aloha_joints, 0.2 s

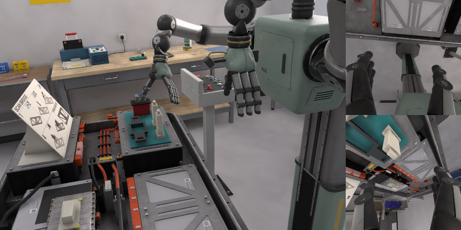R joints 64 75 -48 122 -80 12 -7, 472 -280 310, 21 43 -88, -82 57 9, 126, tips 0 -75 145, 23 74 147, 0 74 147, -23 74 147. L joints 139 38 -92 139 -76 45 -73, 313 124 436, 0 0 -100, 0 -100 0, 126, tips 0 76 145, 23 -74 147, 0 -74 147, -23 -74 147. Torso joints 917. Base. Camera 637 835 741, -18 -90 -41, -97 22 -6
[2.418, 0.655, -1.612, 2.428, -1.327, 0.793, -1.279, 1.00, 0.000, 0.076, 0.145, 0.023, -0.074, 0.147, 0.000, -0.074, 0.147, -0.023, -0.074, 0.147, 1.117, 1.311, -0.837, 2.121, -1.404, 0.216, -0.115, 1.00, 0.000, -0.075, 0.145, 0.023, 0.074, 0.147, 0.000, 0.074, 0.147, -0.023, 0.074, 0.147, 0.917, 0.000, 0.000, 0.000]

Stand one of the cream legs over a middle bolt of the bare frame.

[2.418, 0.655, -1.611, 2.428, -1.326, 0.794, -1.278, 1.00, 0.000, 0.076, 0.145, 0.023, -0.074, 0.147, 0.000, -0.074, 0.147, -0.023, -0.074, 0.147, 1.115, 1.301, -0.838, 2.122, -1.401, 0.208, -0.135, 1.00, 0.000, -0.075, 0.145, 0.023, 0.074, 0.147, 0.000, 0.074, 0.147, -0.023, 0.074, 0.147, 0.917, 0.000, 0.000, 0.000]
